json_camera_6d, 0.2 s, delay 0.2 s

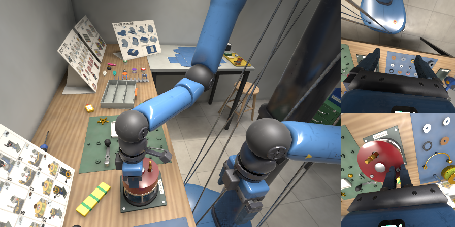R -110 204 563, -9 78 61, 10 62 -78, 16. L 159 222 480, -9 79 61, 21 61 -76, 94. Base. Camera 645, 9 -79 -61
{"right": {"position": [-0.110, 0.204, 0.563], "rotation": [0.990, 0.012, 0.137, 0.100, 0.620, -0.778], "gripper": 0.016}, "left": {"position": [0.159, 0.222, 0.480], "rotation": [0.974, -0.056, 0.218, 0.206, 0.614, -0.762], "gripper": 0.094}, "base": [0.000, 0.000, 0.000]}

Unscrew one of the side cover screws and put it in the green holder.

{"right": {"position": [-0.110, 0.205, 0.563], "rotation": [0.718, 0.479, -0.505, -0.690, 0.392, -0.608], "gripper": 0.016}, "left": {"position": [0.159, 0.222, 0.480], "rotation": [0.974, -0.056, 0.218, 0.206, 0.614, -0.762], "gripper": 0.094}, "base": [0.000, 0.000, 0.000]}
